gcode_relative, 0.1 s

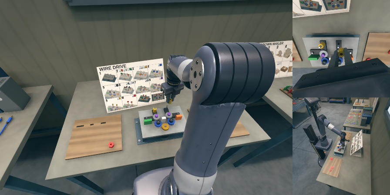R 462 -69 173, 0 -1 -100, 29 -96 0, 19. Base. Head -10 46. Camera 20 140 677, 69 -12 -72, -17 -99 0

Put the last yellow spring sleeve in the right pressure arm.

G91 G1 X0.4 Y2.5 Z-6.0 A0.0 B0.0 C0.0 S0.3
